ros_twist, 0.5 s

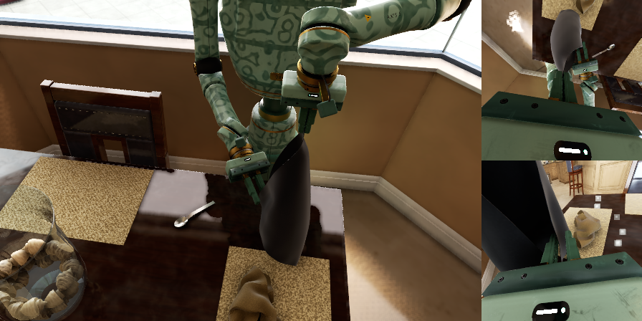R 504 -22 942, 85 46 -24, 49 -87 4, 15. L 496 51 1199, -9 1 -100, -3 -100 -1, 2. Camera 1027 -29 1670, -66 -6 -75, -11 99 2

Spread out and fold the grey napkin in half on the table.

right_twist: {linear: {x: -0.023, y: -0.021, z: -0.088}, angular: {x: 0.00, y: 0.00, z: 0.00}}
right_gripper: {position: 0.015}
left_twist: {linear: {x: 0.000, y: 0.000, z: 0.000}, angular: {x: 0.00, y: 0.00, z: 0.00}}
left_gripper: {position: 0.000}
